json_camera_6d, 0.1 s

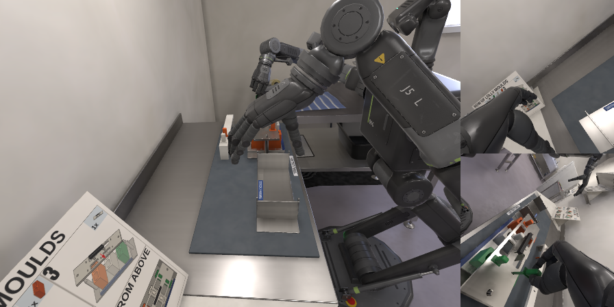R 126 -253 1031, -27 79 55, -10 54 -83, 2, tips 15 34 125, 16 56 126, 7 45 65, -10 42 57, -22 42 52. L 70 -5 429, 8 84 54, 99 -2 -11, 96, tips 15 12 123, 21 -106 124, 4 -106 125, -13 -107 122, -28 -104 102. Base. Camera 534, -8 -84 -54
{"right": {"position": [0.126, -0.253, 1.031], "rotation": [0.956, 0.286, 0.067, -0.104, 0.545, -0.832], "gripper": 0.002, "thumb": [0.015, 0.034, 0.125], "index": [0.016, 0.056, 0.126], "middle": [0.007, 0.045, 0.065], "ring": [-0.010, 0.042, 0.057], "little": [-0.022, 0.042, 0.052]}, "left": {"position": [0.070, -0.005, 0.429], "rotation": [0.084, -0.541, 0.837, 0.993, -0.020, -0.113], "gripper": 0.096, "thumb": [0.015, 0.012, 0.123], "index": [0.021, -0.106, 0.124], "middle": [0.004, -0.106, 0.125], "ring": [-0.013, -0.107, 0.122], "little": [-0.028, -0.104, 0.102]}, "base": [0.000, 0.000, 0.000]}

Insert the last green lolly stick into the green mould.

{"right": {"position": [0.126, -0.247, 1.034], "rotation": [0.956, 0.286, 0.068, -0.104, 0.545, -0.832], "gripper": 0.000, "thumb": [0.016, 0.043, 0.122], "index": [0.017, 0.047, 0.123], "middle": [0.007, 0.045, 0.065], "ring": [-0.010, 0.041, 0.058], "little": [-0.021, 0.041, 0.053]}, "left": {"position": [0.071, -0.005, 0.429], "rotation": [0.084, -0.541, 0.837, 0.993, -0.021, -0.113], "gripper": 0.096, "thumb": [0.015, 0.012, 0.123], "index": [0.021, -0.106, 0.124], "middle": [0.004, -0.106, 0.125], "ring": [-0.013, -0.107, 0.122], "little": [-0.028, -0.104, 0.102]}, "base": [0.000, 0.000, 0.000]}
